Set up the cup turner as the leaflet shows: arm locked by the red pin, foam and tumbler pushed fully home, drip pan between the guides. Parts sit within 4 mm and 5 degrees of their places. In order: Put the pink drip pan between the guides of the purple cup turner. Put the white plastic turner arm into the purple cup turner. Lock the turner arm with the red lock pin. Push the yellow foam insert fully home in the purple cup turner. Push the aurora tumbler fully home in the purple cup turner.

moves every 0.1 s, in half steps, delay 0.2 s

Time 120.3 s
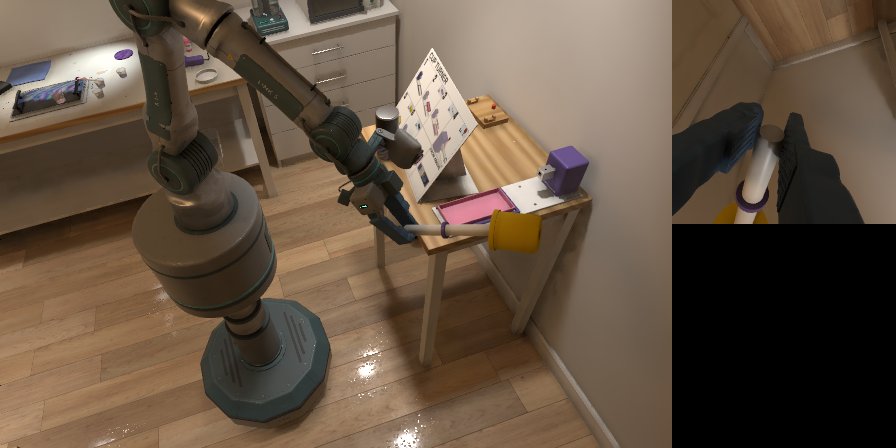C548 R521672394553581475542500591019e416566442

R496462502e507460497
R498472501e509466496
R498480501e507478497
hold
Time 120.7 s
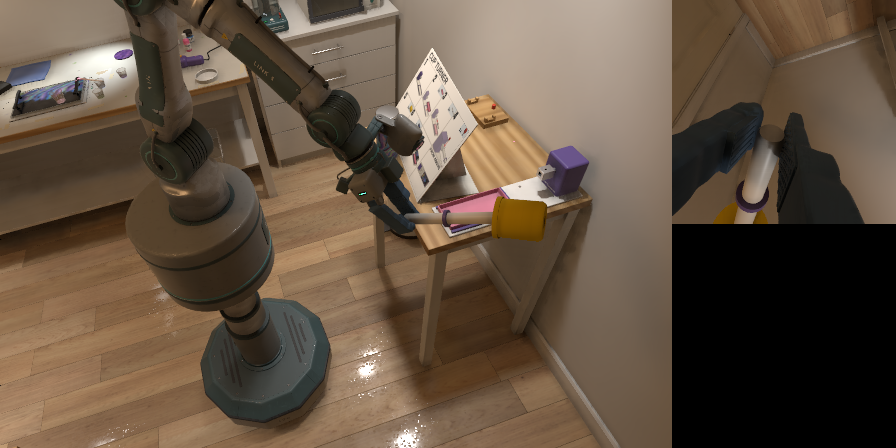C548 R521664394553581475542500591019e417557442

hold
hold
hold
hold
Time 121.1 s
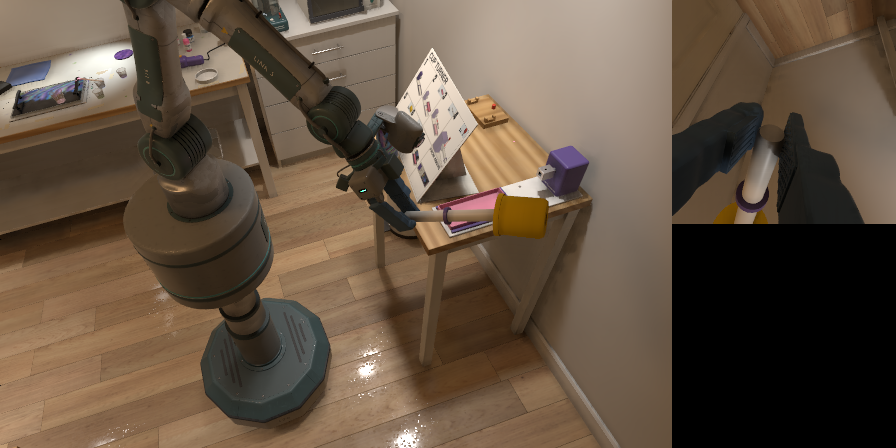C548 R521663394553581475542500591019e417554442

B504501500
B513504500
B525507500
B537510500
B547513499
